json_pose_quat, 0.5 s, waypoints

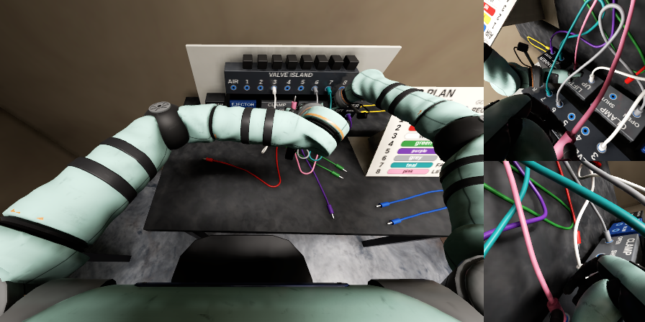R 639 -328 60, 39 -20 -90, 2 98 -22, 12, tips 14 22 91, 14 57 91, 5 37 62. L 495 -144 230, 83 46 -32, -40 89 23, 3, tips 15 -27 90, 15 -48 91, 6 -37 53. Base. Head 0 52. Camera 117 -2 538, 54 0 -84, 0 -100 0
{"right": {"position": [0.639, -0.328, 0.060], "rotation": [0.201, -0.014, 0.974, -0.108], "gripper": 0.012, "thumb": [0.014, 0.022, 0.091], "index": [0.014, 0.057, 0.091], "middle": [0.005, 0.037, 0.062]}, "left": {"position": [0.495, -0.144, 0.230], "rotation": [0.541, -0.102, 0.807, 0.214], "gripper": 0.003, "thumb": [0.015, -0.027, 0.090], "index": [0.015, -0.048, 0.091], "middle": [0.006, -0.037, 0.053]}, "base": [0.000, 0.000, 0.000], "head": [0.001, 0.908]}

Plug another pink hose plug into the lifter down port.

{"right": {"position": [0.577, -0.370, 0.183], "rotation": [0.228, -0.044, 0.955, -0.185], "gripper": 0.013, "thumb": [0.015, 0.021, 0.090], "index": [0.015, 0.057, 0.091]}, "left": {"position": [0.495, -0.144, 0.231], "gripper": 0.000, "thumb": [0.016, -0.033, 0.088], "index": [0.016, -0.042, 0.089]}}
